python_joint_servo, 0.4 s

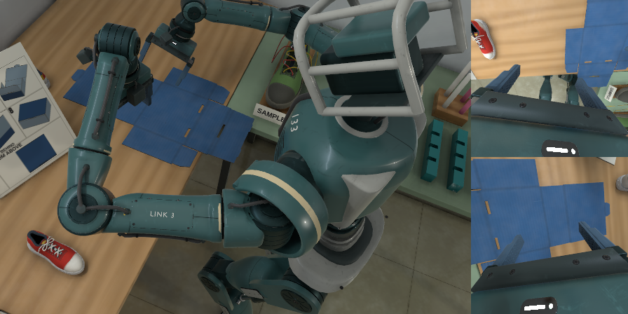R joints 71 25 -68 74 83 -73 -71, 583 -58 912, 14 44 -88, 89 33 31, 110. L joints 85 41 -62 103 92 -115 61, 444 192 1059, 0 0 -100, 0 -100 0, 110. Torso joints 377. Base. Camera -32 585 1838, 25 -50 -83, -78 -61 13
right.servo_j([1.237, 0.439, -1.191, 1.289, 1.444, -1.272, -1.232])
right.gripper.move(0.110)
left.servo_j([1.482, 0.717, -1.078, 1.792, 1.601, -2.010, 1.065])
left.gripper.move(0.110)
torso.move(0.377)
base.move(0.000, 0.000, 0.000)

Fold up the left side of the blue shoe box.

right.servo_j([1.253, 0.361, -1.159, 1.185, 1.471, -1.487, -1.154])
left.servo_j([1.487, 0.715, -1.076, 1.789, 1.604, -2.014, 1.066])
torso.move(0.375)
